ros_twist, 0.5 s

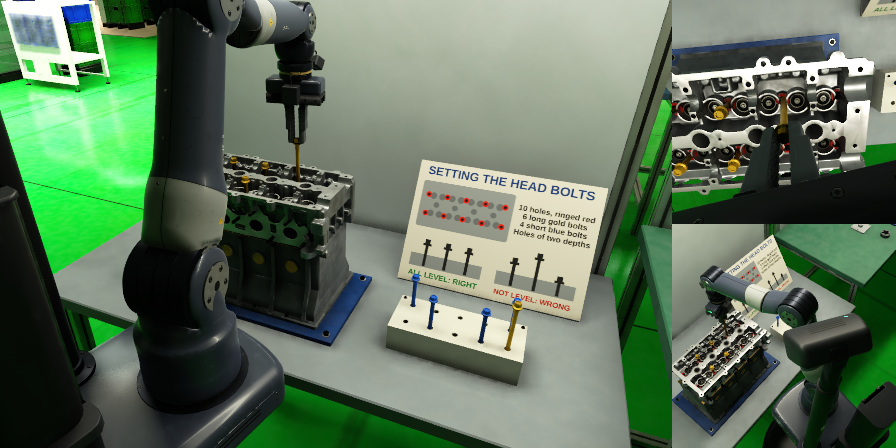R 495 149 379, 0 0 -100, 41 -91 0, 12. Base. Camera -267 -494 718, 71 51 -48, 58 -81 1

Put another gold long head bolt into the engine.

twist: {linear: {x: 0.000, y: 0.000, z: -0.077}, angular: {x: 0.00, y: 0.00, z: 0.00}}
gripper: {position: 0.000}
cmd_vel: {linear: {x: 0.000, y: 0.000}, angular: {z: 0.000}}
